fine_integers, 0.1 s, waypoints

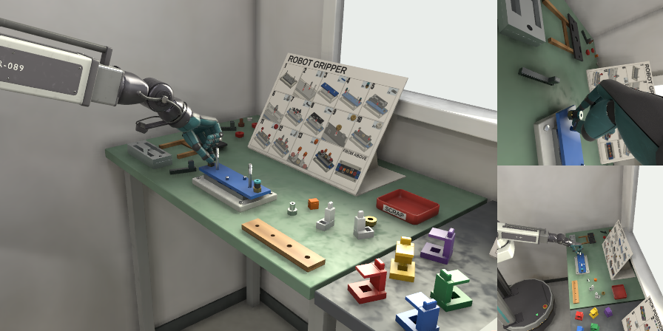R 646 -197 59, 14 -47 -87, 96 28 0, 0, tips 14 38 121, 17 61 122, 6 35 82, -8 31 75, -17 31 66. Base. Camera -281 -968 529, 76 53 -38, 58 -82 0
64616,-19678,5856,16228,21624,-4229,0,1367,3799,12084,1686,6131,12208,648,3452,8245,-841,3068,7470,-1725,3099,6598,0,0,0

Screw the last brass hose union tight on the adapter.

64792,-19458,5898,20584,18217,-5505,0,1808,5784,11273,1884,4645,11775,646,3299,7734,-834,2934,6949,-1593,3078,6050,-18,9,4
